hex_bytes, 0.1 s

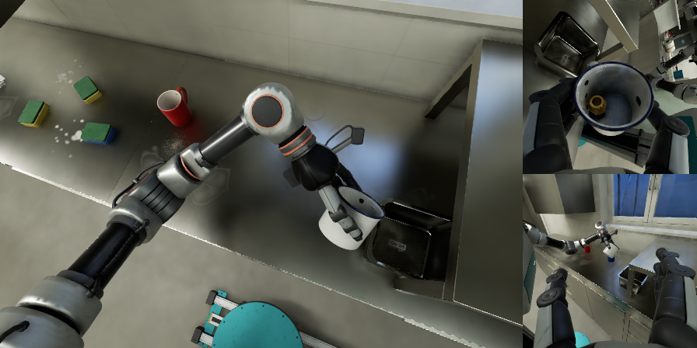R 242 296 -343, -31 8 95, 95 -4 31, 126, tips 0 -75 145, 23 74 147, 0 74 147, -23 74 147. L 108 461 90, 57 51 -64, -14 -71 -69, 74, tips 0 49 145, 23 -39 146, 0 -42 147, -23 -41 146. Camera 712, -11 93 35, 99 11 0

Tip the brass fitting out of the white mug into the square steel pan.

80080080080080080000080080080080080080080080080080080080080680580A80080080088C800800800800800800800800800800800800
